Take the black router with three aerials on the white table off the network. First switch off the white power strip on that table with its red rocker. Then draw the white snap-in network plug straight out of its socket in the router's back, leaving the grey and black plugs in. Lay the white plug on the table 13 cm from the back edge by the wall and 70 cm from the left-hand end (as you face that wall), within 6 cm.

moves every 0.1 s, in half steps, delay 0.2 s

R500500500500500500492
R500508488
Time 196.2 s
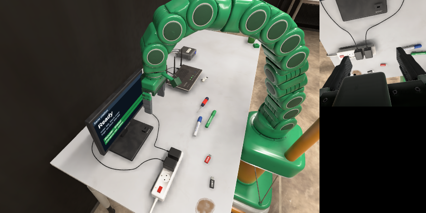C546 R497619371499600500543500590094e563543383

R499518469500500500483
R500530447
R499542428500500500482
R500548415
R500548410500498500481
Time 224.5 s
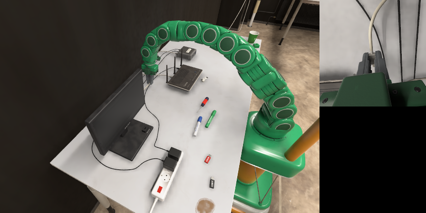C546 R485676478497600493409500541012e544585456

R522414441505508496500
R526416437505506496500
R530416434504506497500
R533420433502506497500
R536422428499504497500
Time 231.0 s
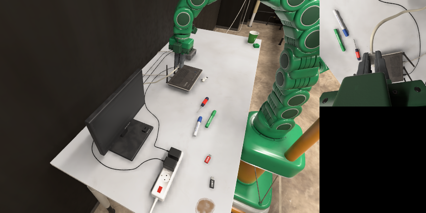C546 R524613429500600500414500551012e590533422

R507492495
R507492495
R509490496
R509490496
R508492498
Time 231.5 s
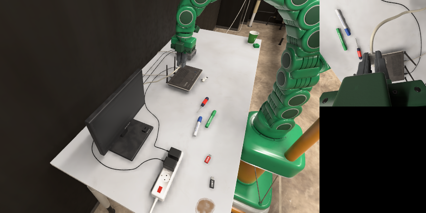C546 R527612428500600500414500551012e593532421

R508492498
R509492496
R507492495
R509492496
R509492496
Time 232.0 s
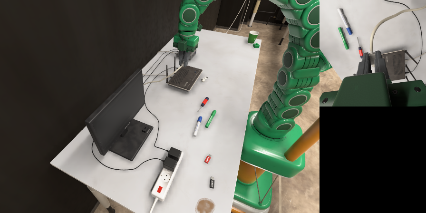C546 R529610427500600500414500551012e595531420

R509492496
R507492495
R507492495
R509492496
R509492496e508498507
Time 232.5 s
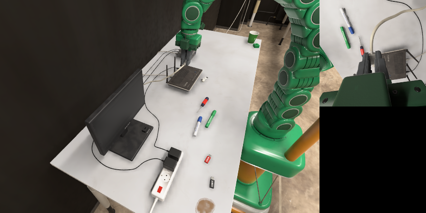C546 R531608425500600500414500551012e598530419

R509492496
R509492496
R509492496
R507492495
R507492495
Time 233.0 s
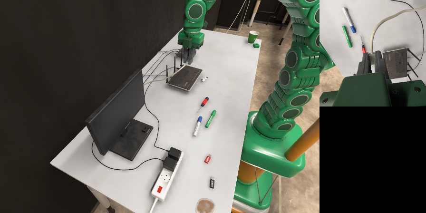C546 R533606425500600500414500552012e600529420

R509492496
R509492496
R509492496
R506492497
R506492497
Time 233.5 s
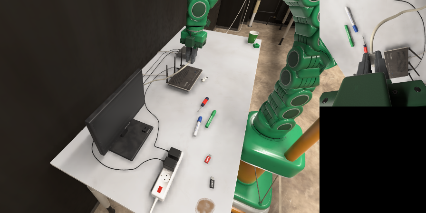C546 R536604423500600500414500552012e602528419

R509490496
R509490496
R507492495
R507492495
R508492498
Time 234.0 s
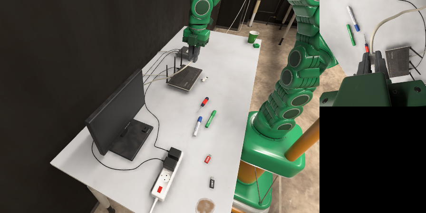C546 R538602422500600500414500552012e605527418

R508492498
R509492496
R509492496
R507492495
R507492495
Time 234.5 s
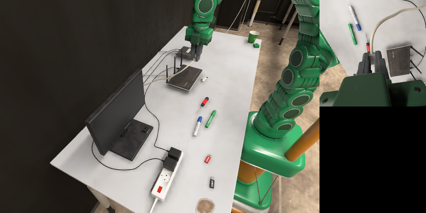C546 R540600421500600500414500551012e607526418

R509492496
R509494496
R506496497
hold
hold
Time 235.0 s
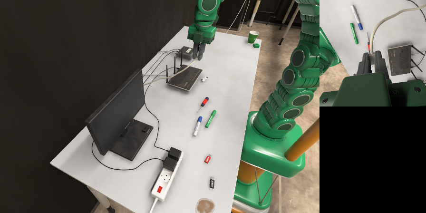C546 R542598420500600500414500551012e609525417

hold
hold
hold
R502502501
R503520504500496500500
R505544507500492500500
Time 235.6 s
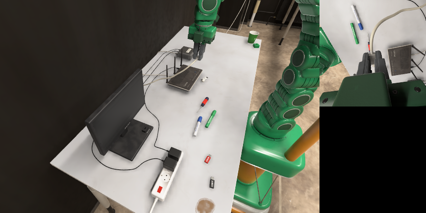C546 R542598420500600500414500551012e610525417

R509566512500488500500
R513580514500486500500
R511584513499486502500
R513588514500484500500
R509584517499484502500
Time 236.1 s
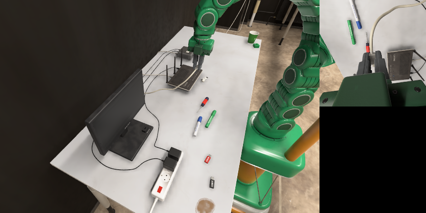C546 R544614423500600500410500543012e610529421

R509584517499484502500
R501584523499480502500
R491582529500476500500
R476570535500474500500
R462562539501470503500
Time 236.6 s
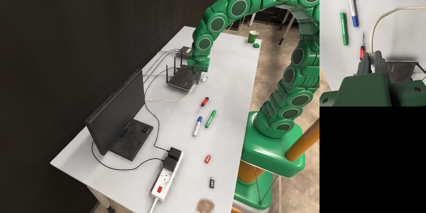C546 R545639428500600499404501528012e606539429

R454548541501470503500
R450538543501470503500
R447536546502468501500
R446534543502470501500
R446534543501470503500
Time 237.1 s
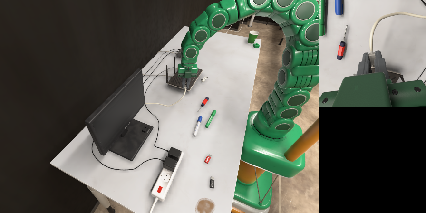C546 R534653440500600499400500500012e593550440

R447534546501468503500
R445532545502468501500
R446534543502470501500
R444536547502470501500
R444534547501470503500
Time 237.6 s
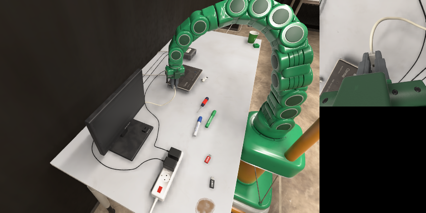C546 R520663451501600499404501472012e580560448

R441534547503472504500
R440534549503474502500
R441530547503478502500
R442530546502484501500
R442526546503486502500
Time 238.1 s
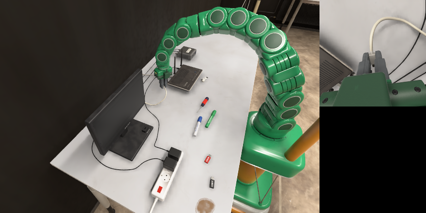C546 R505672464501600499415500448012e565572452

R448526544503488502500
R449524542502490501500
R447524541502492501500
R449522542503492502500
R452524540503492502500e446540502
